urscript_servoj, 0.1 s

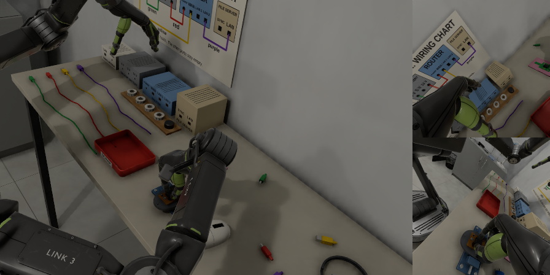R joints 80 47 -72 95 -66 80 125, 444 -142 46, 0 0 -100, -21 98 0, 2, tips 16 34 124, 16 58 125, 6 44 70, -10 41 62, -21 39 56. L joints 88 40 -42 106 65 -115 47, 483 216 239, 0 0 -100, -100 0 0, 96, tips 15 12 123, 21 -106 124, 4 -106 125, -13 -107 122, -28 -104 102. Torso joints 280. Base. Camera 153 -697 685, 44 67 -60, 87 -47 12
servoj([1.4019, 0.8175, -1.2530, 1.6655, -1.1444, 1.3948, 2.1844]) # right
rq_move(250) # right
set_thumb([0.016, 0.034, 0.124]) # right
set_index([0.016, 0.058, 0.125]) # right
set_middle([0.006, 0.044, 0.070]) # right
set_ring([-0.010, 0.041, 0.062]) # right
set_little([-0.021, 0.039, 0.056]) # right
servoj([1.5345, 0.7062, -0.7272, 1.8435, 1.1390, -2.0107, 0.8208]) # left
rq_move(0) # left
set_thumb([0.015, 0.012, 0.123]) # left
set_index([0.021, -0.106, 0.124]) # left
set_middle([0.004, -0.106, 0.125]) # left
set_ring([-0.013, -0.107, 0.122]) # left
set_little([-0.028, -0.104, 0.102]) # left
set_torso([0.280])
set_base([0.000, 0.000, 0.0000])

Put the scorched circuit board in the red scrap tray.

servoj([1.4173, 0.8178, -1.2465, 1.6670, -1.1354, 1.4076, 2.1949]) # right
rq_move(255) # right
set_thumb([0.017, 0.047, 0.120]) # right
set_index([0.018, 0.044, 0.120]) # right
set_little([-0.021, 0.040, 0.056]) # right
set_base([0.000, 0.000, 0.0001])
